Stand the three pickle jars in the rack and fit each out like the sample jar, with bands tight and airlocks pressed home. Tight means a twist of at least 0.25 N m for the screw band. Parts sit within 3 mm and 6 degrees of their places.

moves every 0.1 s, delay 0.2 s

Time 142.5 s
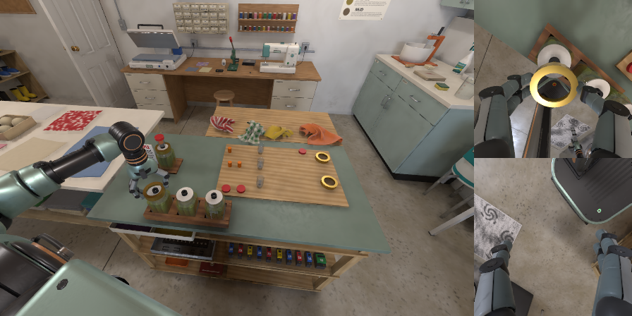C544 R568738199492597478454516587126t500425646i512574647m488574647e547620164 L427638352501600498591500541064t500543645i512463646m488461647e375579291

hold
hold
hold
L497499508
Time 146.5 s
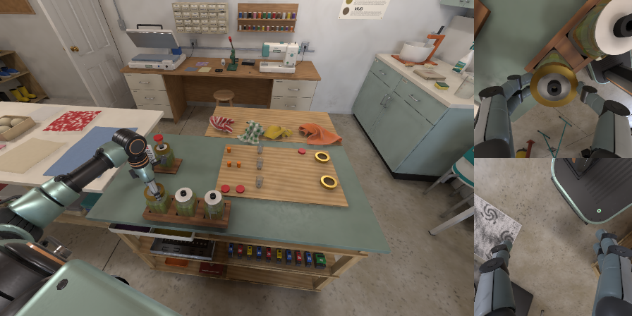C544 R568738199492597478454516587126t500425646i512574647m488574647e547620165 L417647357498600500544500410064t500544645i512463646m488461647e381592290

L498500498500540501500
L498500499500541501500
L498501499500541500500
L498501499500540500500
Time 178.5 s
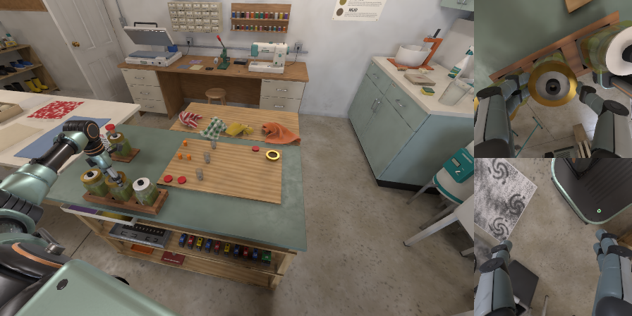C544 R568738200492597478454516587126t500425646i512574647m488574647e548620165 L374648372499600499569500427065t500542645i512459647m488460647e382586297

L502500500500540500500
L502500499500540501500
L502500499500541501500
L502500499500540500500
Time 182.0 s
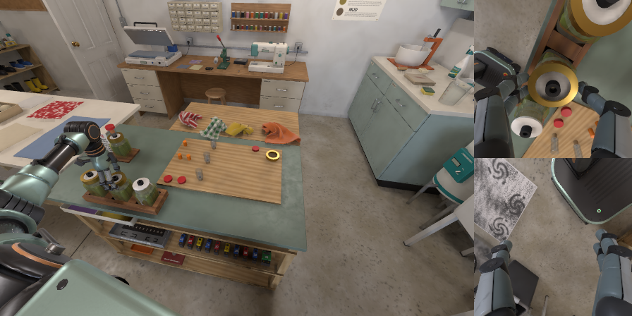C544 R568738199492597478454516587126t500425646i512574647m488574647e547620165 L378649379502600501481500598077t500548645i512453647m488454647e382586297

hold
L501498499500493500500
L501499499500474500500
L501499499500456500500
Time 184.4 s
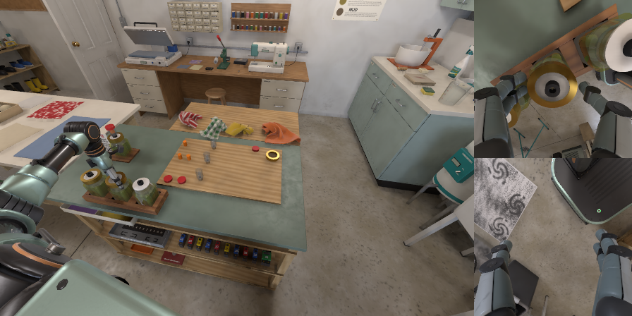C544 R568738199492597478454516587126t500425646i512574647m488574647e547620165 L375649372499600498582500442082t500550645i512451647m488451647e382586297

L501499499500446500500
L501499498500452501500
L501498498500472501500
L501498499
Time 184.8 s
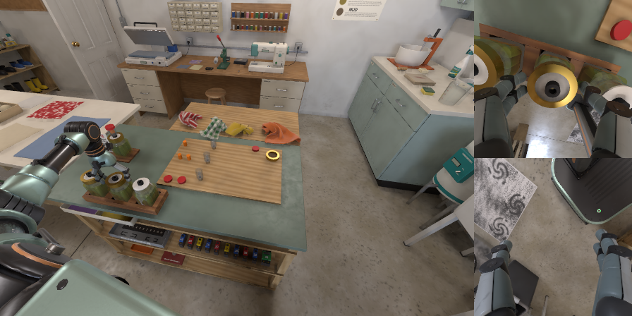C544 R568738199492597478454516587126t500425646i512574647m488574647e547620165 L378649373500600498599500514082t500550645i512451647m488451647e382586297

hold
hold
Lt500492500i500506500m500505500
Lt500487500i500512500m500511500
Lm500511500
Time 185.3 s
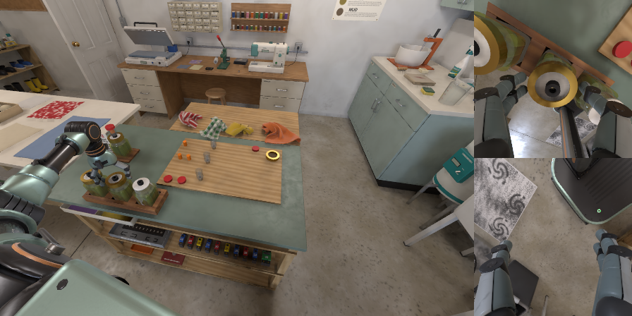C544 R568738199492597478454516587126t500425646i512574647m488574647e547620165 L378649373500600498598500522081t500550645i512451647m488451647e382586297

Lt500497500i500502500m500502500
Lt500484498i500512499m500510499
Lt500470493i500522497m500520497
Lt500467491i500525495m500524495
Lt500464489i500530493m500528494
hold
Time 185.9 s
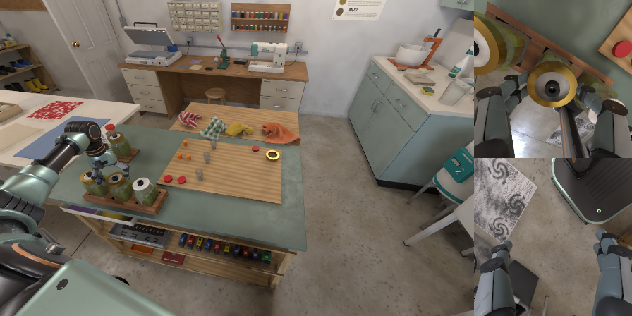C544 R568738199492597478454516587126t500425646i512574647m488574647e547620165 L378649373500600498598500522065t500541645i512458647m488459647e382586297

Lt500465490i500529494
Lt500466490
L500499499500505500500t500467491m500526495
L500499499500520500500
L500500499500533500500
L500501499500539500500
L500501499500541500500
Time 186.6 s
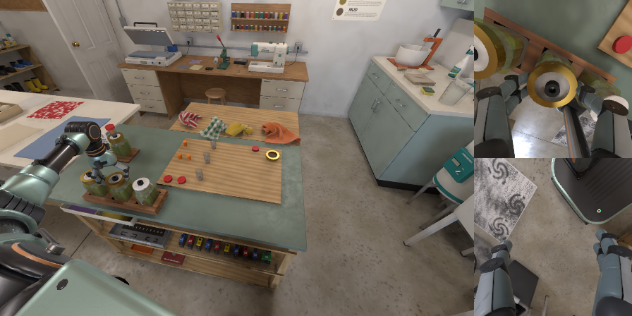C544 R568738200492597478454516587126t500425646i512574647m488574647e547620165 L378649373500600498600500503065t500541645i512458647m488459647e382587297

L501501499500541499500i500528495
L501501500500540499500
L501501500500541500500
L501501500500541500500
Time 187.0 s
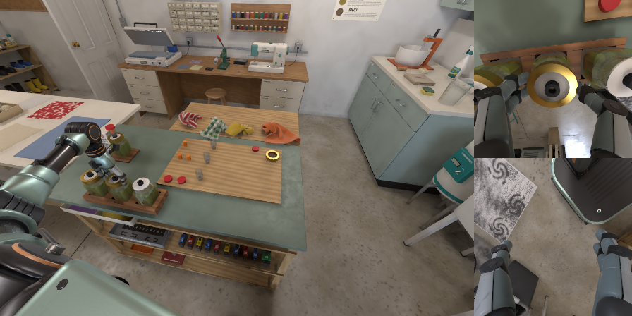C544 R568738200492597478454516587126t500425646i512574647m488574647e547620165 L375650372499600498585500447065t500541645i512458647m488459647e382587297

L501501500499541500500
L501501500499540500500
L501501500500541500500
L501501500500541499500
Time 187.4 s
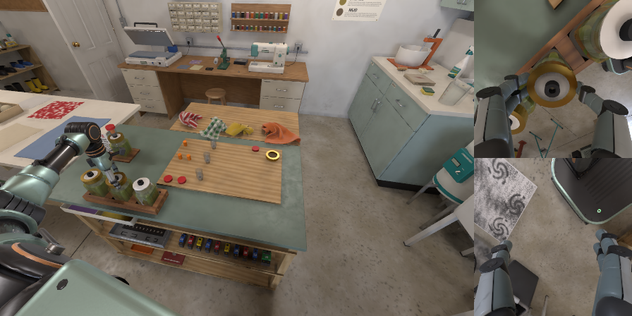C544 R568738200492597478454516587126t500425646i512574647m488574647e547620165 L373650373498600499540500409065t500541645i512458647m488459647e383587298

L501501500499540500500
L502501500499540500500
L502500500499541500500
L502501500499541500500
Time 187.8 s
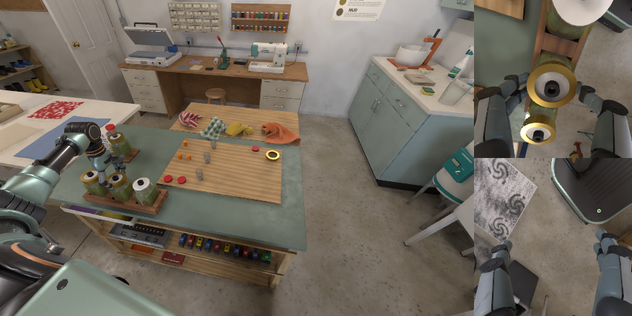C544 R568738200492597478454516587126t500425646i512574647m488574647e547620165 L371650375497600500482499402065t500541645i512458647m488459646e383587298

L502501499500540500500
L502501499500540499500
L502500499499540500500
L503500499499541500500
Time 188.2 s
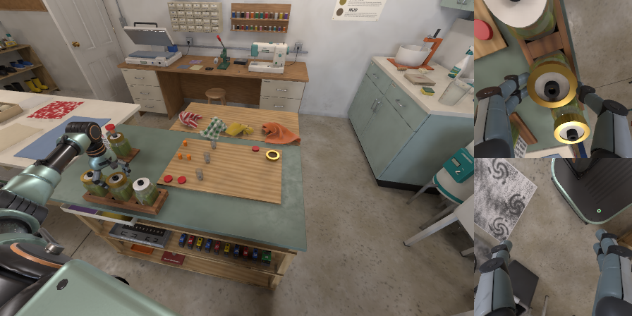C544 R568738200492597478454516587126t500425646i512574647m488574647e547620165 L371650377498600501430499428065t500541645i512458647m488459646e383587298

L503501499499541500500
L503501499500540500500
L503500499500541500500
L503500499499541501500
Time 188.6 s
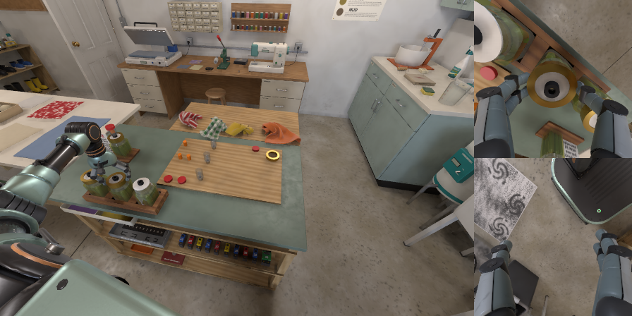C544 R568738200492597478454516587126t500425646i512574647m488574647e548620165 L372650379499600501402499480065t500541645i512458647m488459646e383587297

L502501499499539501500
L502501499500534500500
L502501498500526500500
L502500498500518500500
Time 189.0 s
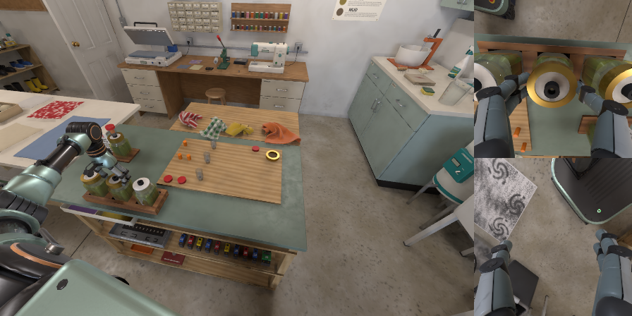C544 R568738199492597478454516587126t500425646i512574647m488574647e548620165 L374650381499600502407499536065t500541645i512458647m488459646e383587298

L502501498500514500500
L502501499500513500500
L502500498500513500500
L502501498500513500500
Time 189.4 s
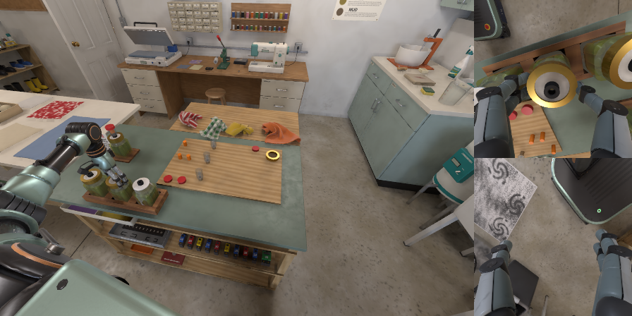C544 R568738199492597478454516587126t500425646i512574647m488574647e548620165 L375650381500600502420499560065t500541645i512458647m488459646e383587297

L502501498500514500500
L502500498500513500500
L502501498500510500500
L501498499500497500500
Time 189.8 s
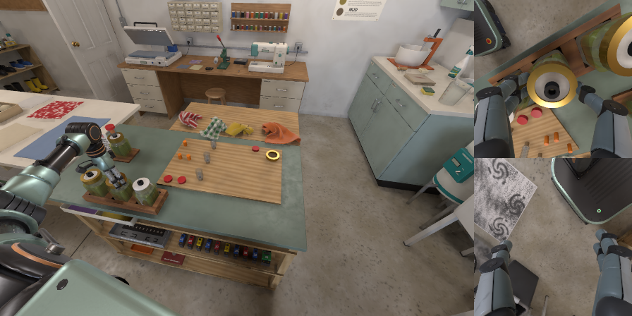C544 R568738199492597478454516587126t500425646i512574647m488574647e548620165 L376650380501600502433499574065t500541645i512458647m488459646e383587297

hold
hold
hold
hold
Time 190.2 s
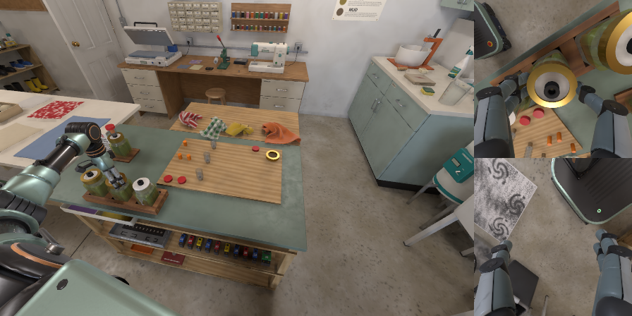C544 R568738199492597478454516587126t500425646i512574647m488574647e548620165 L376650380501600501432500573065t500541645i512458647m488459646e383587297

Lt500480496i500517498m500516498
Lt500496500i500503500m500503500
Lt500501500i500499500m500499500
Lt500502500i500497500m500497500
Lt500502500i500496500m500496500
L501499499t500506500i500494500m500494500
Lt500509500i500494500m500493500
Lt500506500
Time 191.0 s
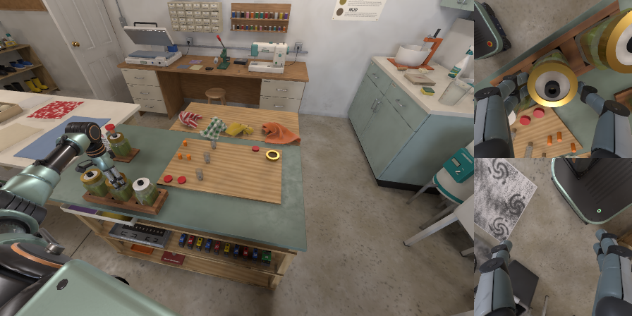C544 R568738199492597478454516587126t500425646i512574647m488574647e547620165 L376650381501600502432499574072t500545645i512455647m488455647e383587297

hold
hold
L501491499
L500473500500499500500
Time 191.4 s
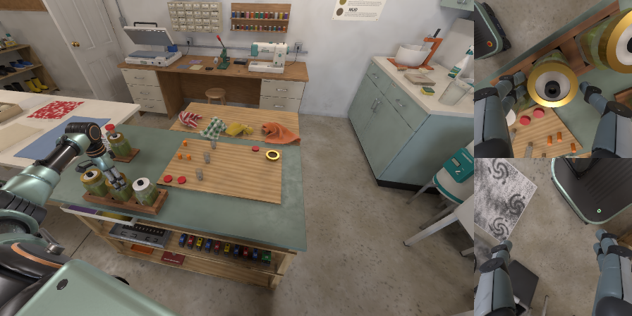C544 R568738199492597478454516587126t500425646i512574647m488574647e547620165 L376650381501600502432499574084t500551645i512450647m488450647e383587297

L498465502500497500500
L493477505500492500500
L491494507500490500500
L495500505500494500500
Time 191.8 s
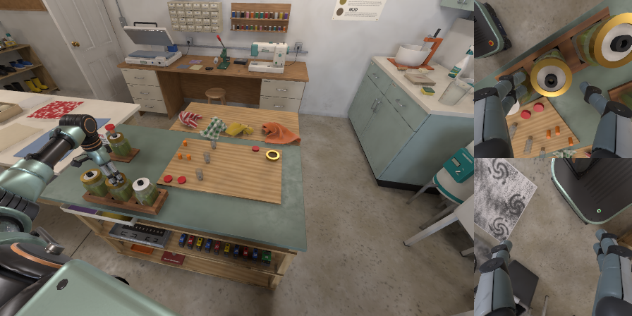C544 R568738200492597478454516587126t500425646i512574647m488574647e547620165 L375640382501600502430499571085t500551645i512450647m488450647e382583299

hold
hold
hold
hold
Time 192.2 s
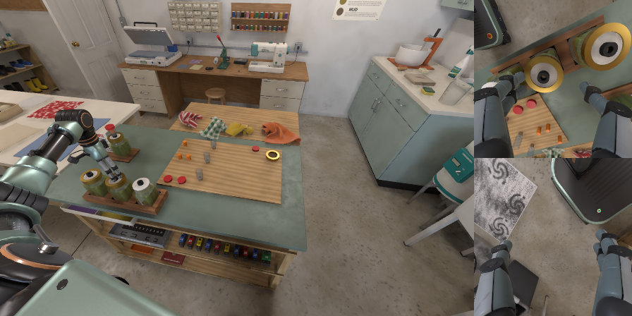C544 R568738199492597478454516587126t500425646i512574647m488574647e547620164 L372640383501600501424500566085t500551645i512450647m488450647e384584300

hold
B501500496
B503501487
B505502476
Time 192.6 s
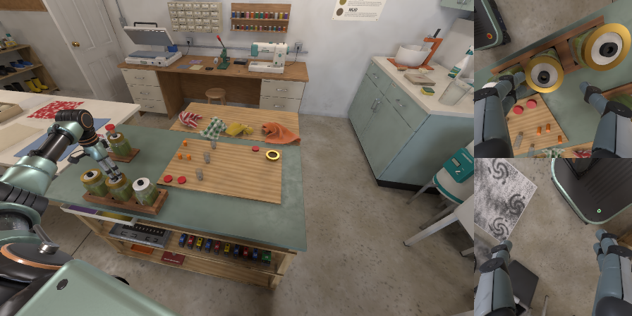C544 R568738200492597478454516587126t500425646i512574647m488574647e547620165 L372640383501600502425499566085t500551645i512450647m488450647e384584301

B508503465
B510503455
B512504446
B514505438
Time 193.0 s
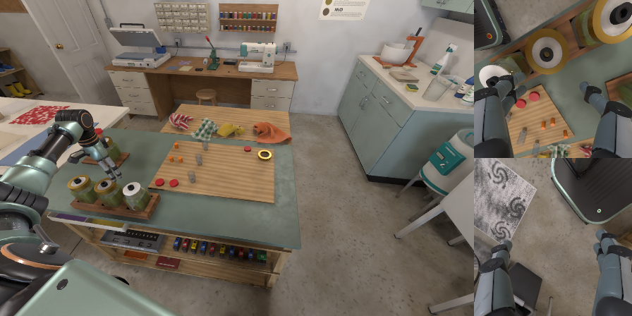C544 R568738200492597478454516587126t500425646i512574647m488574647e547620165 L372640384501600502425499566085t500551645i512450647m488450647e385584304

B516505432
B517505426
B517505422
B518506418
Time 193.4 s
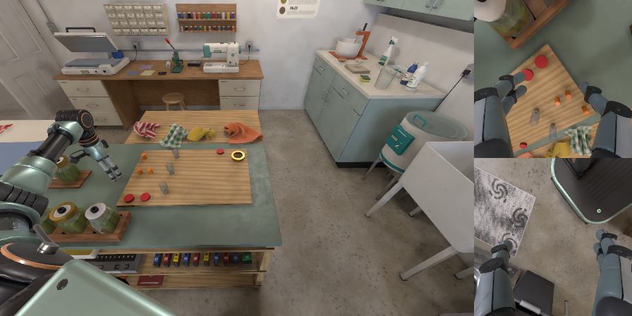C544 R568738200492597478454516587126t500425646i512574647m488574647e548620165 L373640384501600502425499566085t500551645i512450647m488450647e384584301

B518505420
B518505418
B517505422
B517506425
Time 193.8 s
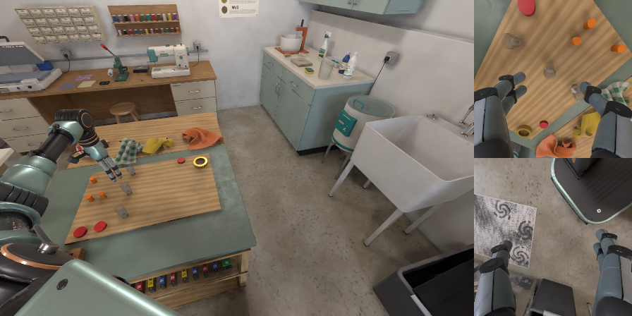C544 R568738199492597478454516587126t500425646i512574647m488574647e546620164 L373640383501600501425499566085t500551645i512450647m488450647e386584305

B516505432
B514504439
B512504447
B509503456
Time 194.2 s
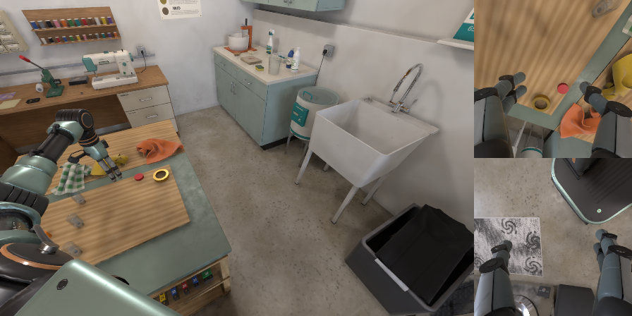C544 R568738199492597478454516587126t500425646i512574647m488574647e547620164 L373640383500600501425500566085t500551645i512450647m488450647e386584303

B507502466
B505502476
B503502487
hold
